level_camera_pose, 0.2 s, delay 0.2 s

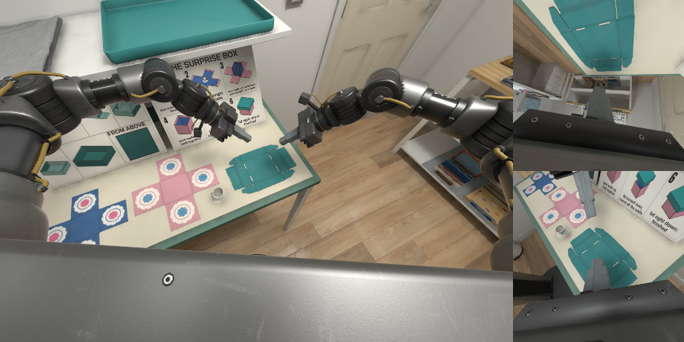R 89 477 406, -71 71 4, 6 0 100, 0. L -31 475 417, 71 70 -4, 6 0 100, 0. Base. Head 3 59. Camera 635, 0 85 52, 100 0 0
R522619352429571504506500600000 L492619354571570496506500600000 B500500500 E500500

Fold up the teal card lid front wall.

R525633367432573509514500599000 L488629340568572492512500599000 E499500
